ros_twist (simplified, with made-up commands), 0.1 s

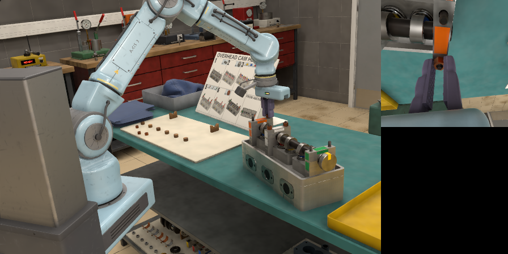R 484 -365 166, 0 0 -100, 49 87 0, 12. Base. Camera -688 -627 535, 87 39 -32, 38 -92 -9

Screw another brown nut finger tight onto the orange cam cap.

twist: {linear: {x: 0.002, y: -0.011, z: 0.000}, angular: {x: 0.01, y: 0.01, z: -1.03}}
gripper: {position: 0.000}
cmd_vel: {linear: {x: 0.000, y: 0.000}, angular: {z: 0.00}}
